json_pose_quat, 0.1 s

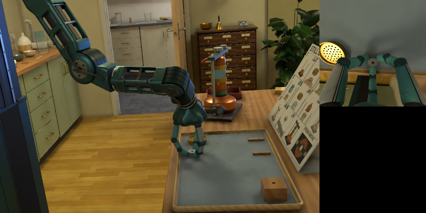R 520 -25 20, 0 0 -100, -37 -93 0, 24, tips 0 -20 152, 18 10 152, -18 10 152. Base. Camera 625 -1021 484, -18 94 -30, 98 16 -9
{"arm": {"position": [0.520, -0.025, 0.020], "rotation": [0.001, 0.982, -0.190, 0.002], "gripper": 0.024, "thumb": [0.000, -0.020, 0.152], "index": [0.018, 0.010, 0.152], "middle": [-0.018, 0.010, 0.152]}, "base": [0.000, 0.000, 0.000]}

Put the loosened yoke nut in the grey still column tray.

{"arm": {"position": [0.519, -0.025, 0.025], "rotation": [0.001, 0.982, -0.189, 0.001], "gripper": 0.036, "thumb": [0.000, -0.029, 0.152], "index": [0.025, 0.015, 0.152], "middle": [-0.025, 0.015, 0.152]}}
